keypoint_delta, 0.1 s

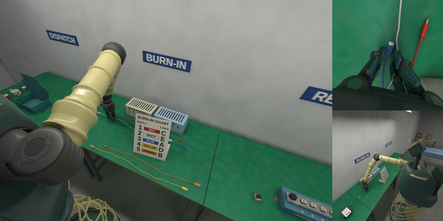R -428 909 943, 0 100 0, 59 0 81, 23. Base. Camera 945, 3 65 76, 100 -5 0

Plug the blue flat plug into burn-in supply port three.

R501505499 B500500500
